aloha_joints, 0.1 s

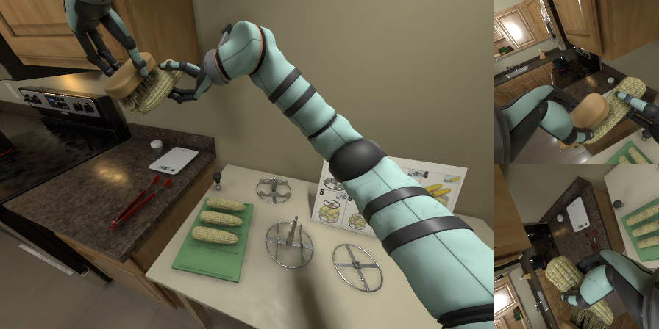R joints 93 23 -33 72 -115 74 -48, 548 138 1378, 10 98 19, 33 14 -93, 34, tips 13 16 104, 18 61 105, 4 63 105. L joints 153 58 -108 92 -120 123 -96, 464 168 1403, 37 -17 -91, -36 -93 3, 38, tips 12 -13 104, 17 -62 105, 3 -63 105. Torso joints 301. Base. Camera 121 -8 1445, 80 -7 -60, -8 -100 1
[2.676, 1.020, -1.882, 1.606, -2.087, 2.145, -1.669, 0.47, 0.012, -0.013, 0.104, 0.017, -0.062, 0.105, 0.003, -0.063, 0.105, 1.631, 0.406, -0.576, 1.262, -2.008, 1.293, -0.843, 0.42, 0.013, 0.016, 0.104, 0.018, 0.061, 0.105, 0.004, 0.063, 0.105, 0.301, 0.000, 0.000, 0.000]

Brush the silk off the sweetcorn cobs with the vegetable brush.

[2.654, 1.111, -1.836, 1.655, -2.029, 2.134, -1.641, 0.28, 0.015, -0.043, 0.095, 0.017, -0.042, 0.100, 0.003, -0.053, 0.102, 1.632, 0.407, -0.576, 1.270, -2.010, 1.294, -0.835, 0.23, 0.017, 0.055, 0.087, 0.017, 0.033, 0.094, 0.004, 0.046, 0.098, 0.301, 0.000, 0.000, 0.000]
